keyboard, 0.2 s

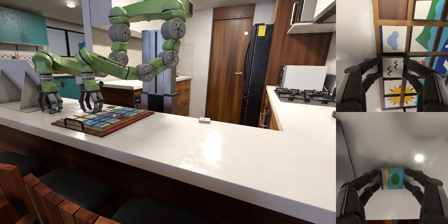R -606 249 920, 0 100 0, 90 0 -44, 59, tips 19 -38 147, 18 37 146, -18 38 146, -18 -38 146. L -376 235 888, 6 100 -4, 89 -7 -45, 46, tips 18 31 146, 18 -31 146, -18 -31 146, -18 32 146. Base. Camera 1225, 1 26 97, 100 -2 0

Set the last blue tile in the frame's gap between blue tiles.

R> x3 thumb 0 3 0 index 0 -2 0 middle 0 -3 0 ring 0 3 0 L> x15 thumb 0 3 2 index 0 -6 3 middle 0 -6 3 ring 0 5 3
